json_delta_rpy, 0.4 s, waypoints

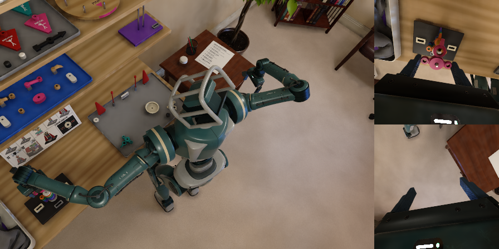R 169 -518 226, 0 0 -100, 99 -17 0, 110. L 197 736 211, 0 0 -100, 26 -97 0, 74. Base. Camera -331 508 1553, 31 -36 -88, -54 -83 15

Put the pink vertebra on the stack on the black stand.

{"right": {"position": {"x": 0.1, "y": 0.1, "z": -0.2}}, "left": {"position": {"x": -0.8, "y": 0.9, "z": -17.5}, "rotation": {"roll": 0.9, "pitch": -2.9, "yaw": 0.0}, "grip": 0.66}, "base": {"forward": -0.1, "left": 0.3, "turn_left": 0.0}}
